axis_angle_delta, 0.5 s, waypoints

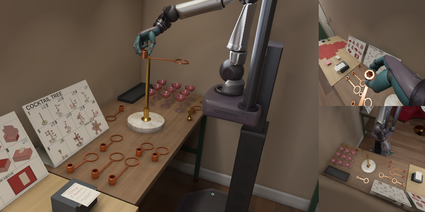R 422 222 483, -23 53 -82, 92 40 0, 23, tips 16 26 124, 25 64 125, 6 64 125, -10 43 56, -22 41 51. Base. Camera -151 1326 775, 37 -84 -41, -90 -42 6

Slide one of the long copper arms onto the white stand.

position: 3.8 -18.9 0.5; rotation: -0.01 0.01 -1.00 35.3; gripper: 0.8; thumb: 0.6 3.2 -1.2; index: -0.3 -1.6 -0.6; middle: -0.1 -1.4 -0.6; ring: 0.0 -0.1 0.0; little: 0.0 0.0 0.0
base: 0.0 0.0 0.0
